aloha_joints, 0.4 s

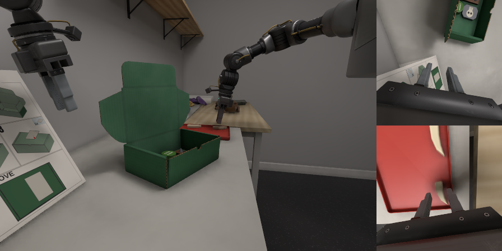R joints 92 48 -120 84 -51 3 -78, 580 -412 851, 16 10 -98, 42 -91 -2, 38. L joints 105 20 -132 52 -62 48 -151, 663 285 996, -7 -26 -96, -99 16 3, 36. Torso joints 757. Base. Camera 226 539 1052, 47 -85 -22, -87 -49 1
[1.828, 0.347, -2.295, 0.901, -1.078, 0.838, -2.640, 0.33, 1.611, 0.845, -2.091, 1.463, -0.898, 0.059, -1.361, 0.35, 0.757, 0.000, 0.000, 0.000]

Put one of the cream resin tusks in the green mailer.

[1.827, 0.346, -2.296, 0.899, -1.078, 0.839, -2.640, 0.33, 1.568, 0.830, -2.091, 1.436, -0.864, 0.049, -1.370, 0.38, 0.757, 0.000, 0.000, 0.000]
